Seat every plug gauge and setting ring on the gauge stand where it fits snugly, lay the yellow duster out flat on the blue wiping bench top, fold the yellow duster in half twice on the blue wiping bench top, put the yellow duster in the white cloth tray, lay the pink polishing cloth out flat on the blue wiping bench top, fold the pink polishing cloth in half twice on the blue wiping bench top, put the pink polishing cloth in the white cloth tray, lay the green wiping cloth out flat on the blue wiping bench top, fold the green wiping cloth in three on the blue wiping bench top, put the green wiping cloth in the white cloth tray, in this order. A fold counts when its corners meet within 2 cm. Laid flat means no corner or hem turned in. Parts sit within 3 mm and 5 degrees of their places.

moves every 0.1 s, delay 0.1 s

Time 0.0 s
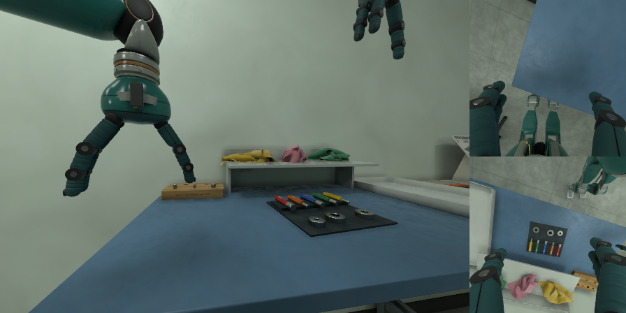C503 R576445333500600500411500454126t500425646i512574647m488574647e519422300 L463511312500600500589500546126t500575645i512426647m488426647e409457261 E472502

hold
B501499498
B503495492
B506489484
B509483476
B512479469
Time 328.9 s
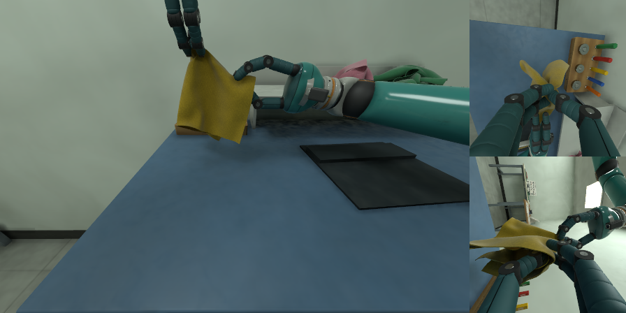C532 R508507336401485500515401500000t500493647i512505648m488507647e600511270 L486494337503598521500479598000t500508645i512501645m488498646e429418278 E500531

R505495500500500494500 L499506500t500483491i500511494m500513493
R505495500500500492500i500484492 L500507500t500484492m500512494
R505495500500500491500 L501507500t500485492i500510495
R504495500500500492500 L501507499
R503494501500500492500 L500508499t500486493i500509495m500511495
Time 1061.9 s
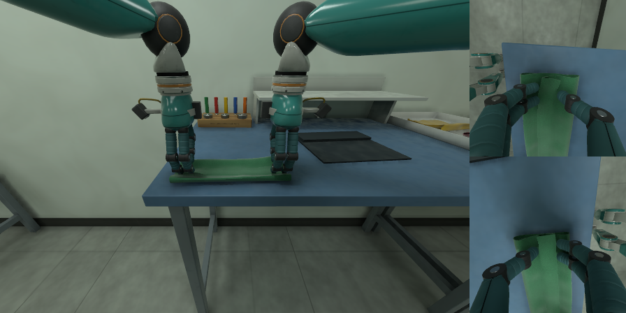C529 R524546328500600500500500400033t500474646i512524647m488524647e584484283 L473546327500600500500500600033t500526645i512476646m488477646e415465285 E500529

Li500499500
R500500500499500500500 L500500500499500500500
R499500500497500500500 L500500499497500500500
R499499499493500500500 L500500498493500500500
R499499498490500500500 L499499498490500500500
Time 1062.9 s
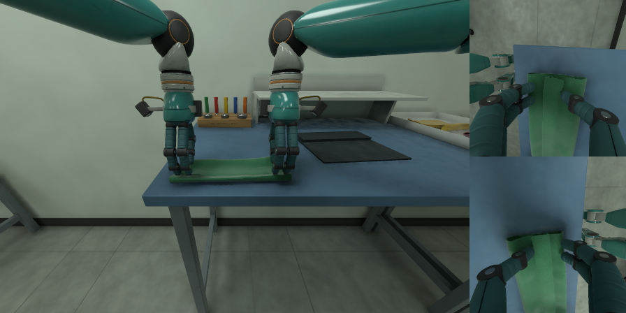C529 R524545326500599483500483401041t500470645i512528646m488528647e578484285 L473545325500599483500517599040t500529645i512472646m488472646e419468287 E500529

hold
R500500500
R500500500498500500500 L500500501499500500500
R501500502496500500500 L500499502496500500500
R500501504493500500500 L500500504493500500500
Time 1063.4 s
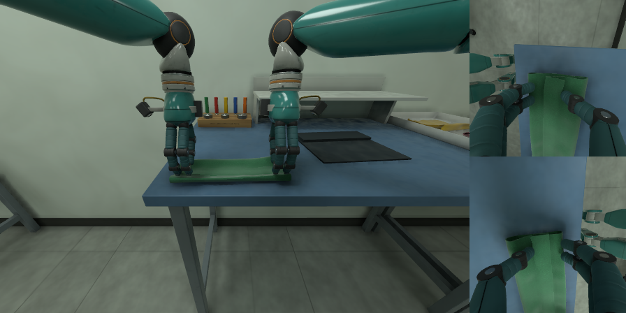C529 R524545326500598482500482402041t500470645i512528646m488528647e578484285 L473545325500598482500518598040t500529645i512472646m488472646e420469287 E500529

R500501505491500500500 L500500506491500500500
R500501504492500500500 L500501505492500500500
R500503502495500500500 L500502502495500500500
R500504500 L500503500
hold
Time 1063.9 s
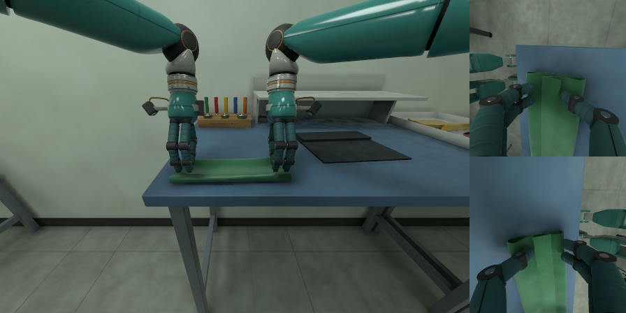C529 R524546328500595469500469405041t500470645i512528646m488528647e570484287 L473546327500595469500531595040t500529645i512472646m488472646e427472288 E500529

hold
hold
hold
L500500499
R500500498t500501500 L500501497
R501500497 L500501496e497496500
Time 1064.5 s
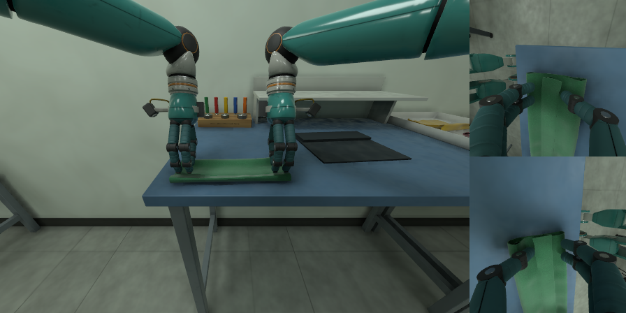C529 R524546328500595469500469405040t500471645i512528646m488528647e569485287 L473546327500595469500531595040t500529645i512472646m488472646e427473288 E500529

R501500497 L500500495
R500499497 L499499494
R499498496t500499500 L499499494
R500498496 L500498496
R501498496 L500498498
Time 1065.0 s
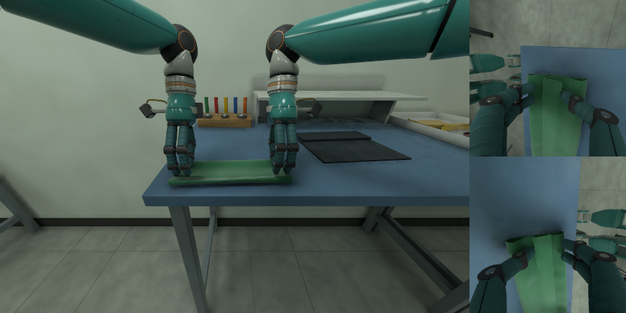C529 R524546325500595469500469405040t500471645i512528646m488528647e572485286 L472546324500595469499531595040t500529645i512472646m488472646e424471288 E500529

hold
hold
R499500500 L500500500
hold
hold
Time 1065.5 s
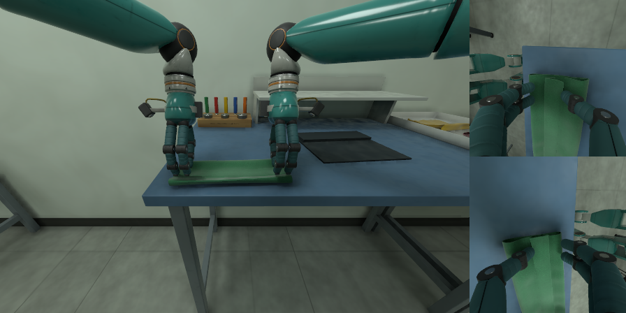C529 R524545325500595469500469405041t500471645i512528646m488528647e572485286 L472546324500595469499531595040t500529645i512472646m488472646e424471288 E500529

R500503500 L500502500
R500505500 L500504499
R500505497 L500505497
R500504493 L500503495
R501503491 L500503494
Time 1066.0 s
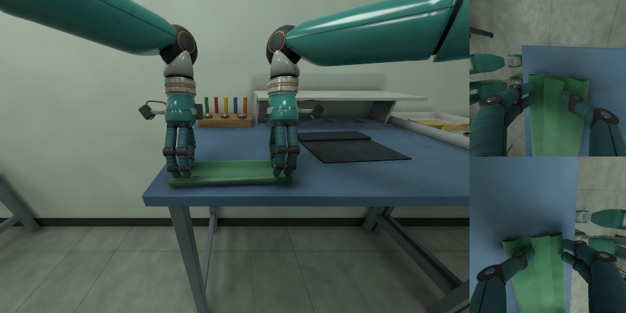C529 R524546324500595469500469405040t500472645i512528646m488528647e573486286 L472547323500595470500530595039t500529645i512472646m488472646e423471288 E500529

R501503491 L500502493
R501503491t500499501 L500502493t500501501
R500503491 L500502493
R500502490t500498501 L500502492
R501502490 L499503491t500502501
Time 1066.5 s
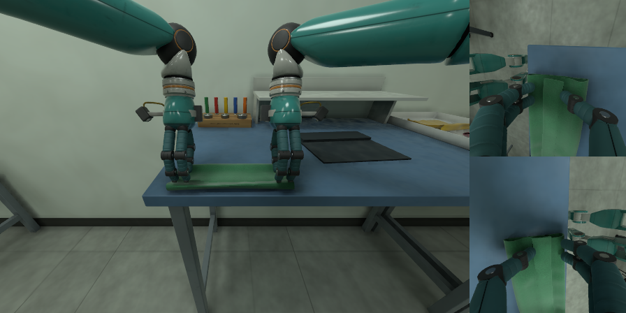C529 R524547319500595470501470405039t500473645i512528646m488528647e577487285 L473547319500595470499530595039t500528645i512472646m488472646e421471287 E500529

R502502490t500497501 L499503491
R502502490 L498503491
R501502490t500497501e507499498 L498503492t500503501
R501503490 L499502492
R501503490t500497501 L500502492
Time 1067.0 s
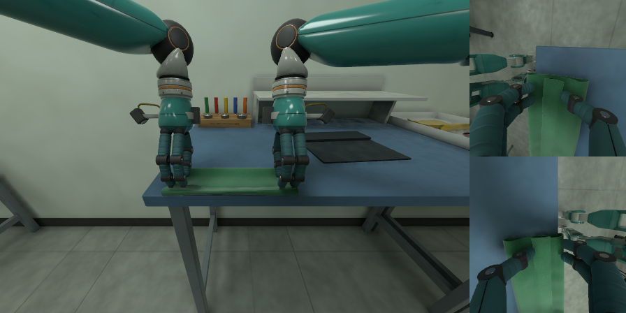C529 R524546315500595470501470405040t500471645i512528646m488528647e580487284 L472547316500595470500530595039t500528645i512472646m488472646e418470286 E500529

R500503490 L500502492
R500503490 L500502492
R501503490 L500502493
R501503492 L500502494
R501503493t500497501 L500502495
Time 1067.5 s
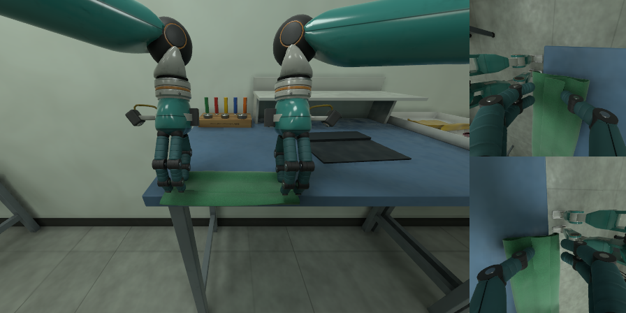C529 R524546310500595470501470405040t500471645i512528646m488528647e583487283 L473547312500595470500530595040t500529646i512472646m488472646e416470286 E500529

Lt500502501
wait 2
Rt500498501
R500501498500500499500t500492501i500505500m500505500 L500500499t500508500i500495500m500495500
R500497498501500499500t500491501 L500496499501500500500t500509500e499493500
R500492497505500500500t500491501 L500491498505500500500
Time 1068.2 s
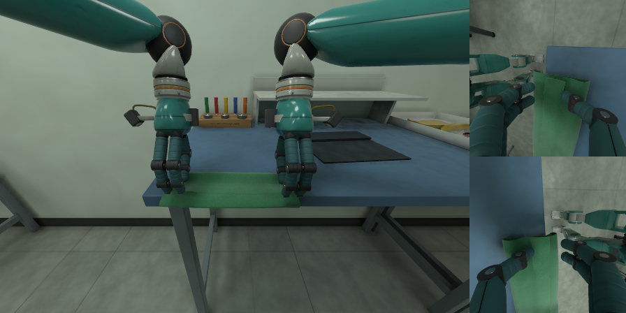C529 R524546309500596471500471404045t500468646i512530647m488530647e585487283 L473546311500595470500530595045t500532646i512470646m488470646e415469286 E500529

R500488495510500501500t500494500 L500487495510500500500t500504500
R499489492514500501500t500501499 L500487490514500499500t500498500
R499493489515500501500t500504499 L499491486516500499500
R499496489515500502500 L499495486516500499500
R498496489516500502500 L499496487516500499500
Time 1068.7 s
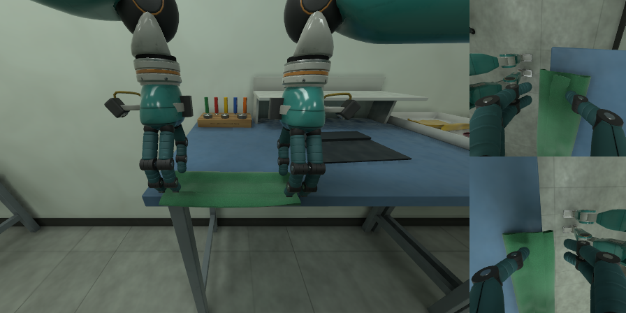C529 R524541306499600492501492400052t500464646i512533646m488533647e594484279 L472541307501600493500507600051t500536646i512467646m488467646e406460281 E500529

R498496489516500502500 L498497486516500499500t500499499
R499497489516500501500t500501500 L498497486516500498500
R500500489516500501500 L499499487516500498500t500499500e492493494
R500502489516500501500 L499502488516501499500
R501503489516500501500 L500504489516501499500
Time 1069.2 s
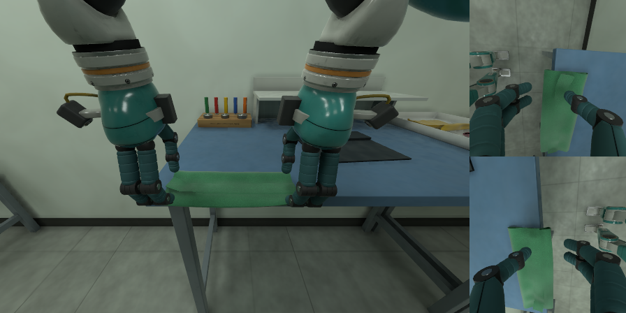C529 R523540301496597523501523403050t500466646i512533646m488533647e600485276 L472539301504597523500477597050t500534645i512467646m488467646e400456278 E500529

R501504489516499501500 L500505489516500499500
R501505489516499501500 L501505490516500499500
R501505489517500501500 L501505490517501499500
R500506490516500501500 L500506490517501499500
R500506492516499501500 L500507490517500500500
